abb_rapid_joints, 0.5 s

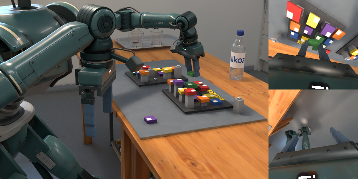R joints 82 71 -55 119 -78 115 -130, 355 -324 974, 0 0 -100, 0 -100 0, 110. L joints 84 61 -79 93 -105 92 -107, 517 377 868, 17 14 -98, -66 75 0, 35. Torso joints 280. Base. Camera 578 -1010 1308, -20 92 -35, 98 21 0
T_ROB_R: MoveAbsJ [82.1,71.3,-55.1,119.1,-78.1,115.0,-130.3], vmax, fine, tool0;
T_ROB_R: g_MoveTo 110.0;
T_ROB_L: MoveAbsJ [83.9,60.5,-78.8,93.1,-104.8,92.0,-107.4], vmax, fine, tool0;
T_ROB_L: g_MoveTo 35.4;
Set_torso [280.1];
Set_base [0.0,0.0,0.0];

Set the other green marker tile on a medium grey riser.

T_ROB_R: MoveAbsJ [82.2,71.3,-55.1,119.1,-78.1,115.1,-130.3], vmax, fine, tool0;
T_ROB_L: MoveAbsJ [81.2,83.9,-76.5,104.0,-100.2,88.2,-122.9], vmax, fine, tool0;
T_ROB_L: g_MoveTo 26.8;
Set_base [-0.1,0.3,0.0];
